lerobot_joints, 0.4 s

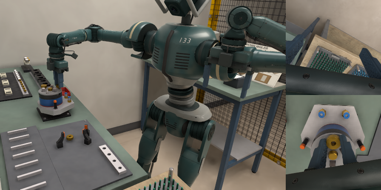R joints 64 87 -65 107 -92 90 -158, 375 -450 138, 0 0 -100, 2 100 0, 26. L joints 131 80 -94 137 -57 109 -118, 253 291 302, 0 0 -100, 0 100 0, 110. Torso joints 468. Base. Camera 934 519 536, -72 -58 -38, -64 76 6
{"right_j1.pos": 64.2, "right_j2.pos": 86.5, "right_j3.pos": -64.7, "right_j4.pos": 107.5, "right_j5.pos": -91.7, "right_j6.pos": 89.8, "right_j7.pos": -158.1, "right_grip.pos": 23, "left_j1.pos": 131.2, "left_j2.pos": 79.9, "left_j3.pos": -94.0, "left_j4.pos": 136.7, "left_j5.pos": -57.3, "left_j6.pos": 108.8, "left_j7.pos": -117.8, "left_grip.pos": 100, "t1.pos": 468.0, "forward.pos": 0.0, "left.pos": 0.0, "turn_left.pos": 0.0}

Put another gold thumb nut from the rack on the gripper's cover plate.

{"right_j1.pos": 63.2, "right_j2.pos": 86.5, "right_j3.pos": -64.0, "right_j4.pos": 107.3, "right_j5.pos": -91.5, "right_j6.pos": 89.4, "right_j7.pos": -132.8, "right_grip.pos": 0, "left_j1.pos": 131.2, "left_j2.pos": 79.8, "left_j3.pos": -94.0, "left_j4.pos": 136.6, "left_j5.pos": -57.3, "left_j6.pos": 108.8, "left_j7.pos": -117.8, "left_grip.pos": 100, "t1.pos": 467.7, "forward.pos": 0.0, "left.pos": 0.1, "turn_left.pos": 0.0}
